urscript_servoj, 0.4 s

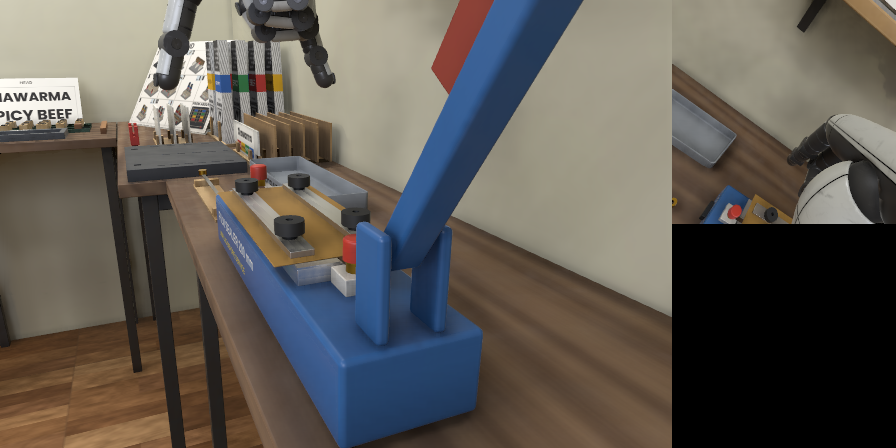R joints 2 -17 117 -12 50 -16, 539 10 196, 0 0 -100, 100 0 0, 97, tips 21 -16 175, 22 143 178, 9 62 112, -15 57 96, -31 54 92. Torso joints 330. Base. Camera 411 -507 205, 37 88 -31, 92 -39 0
servoj([0.0329, -0.2965, 2.0417, -0.2026, 0.8740, -0.2751])
rq_move(73)
set_thumb([0.021, -0.016, 0.175])
set_index([0.022, 0.143, 0.178])
set_middle([0.009, 0.062, 0.112])
set_ring([-0.015, 0.057, 0.096])
set_little([-0.031, 0.054, 0.092])
set_torso([0.330])
set_base([0.000, 0.000, 0.0000])

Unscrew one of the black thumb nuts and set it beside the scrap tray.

servoj([0.0404, -0.2984, 2.0497, -0.1925, 0.8681, -0.2861])
rq_move(99)
set_thumb([0.021, -0.005, 0.176])
set_index([0.022, 0.133, 0.178])
set_middle([0.009, 0.062, 0.106])
set_ring([-0.015, 0.057, 0.095])
set_little([-0.030, 0.056, 0.084])
set_base([0.000, 0.000, -0.0004])
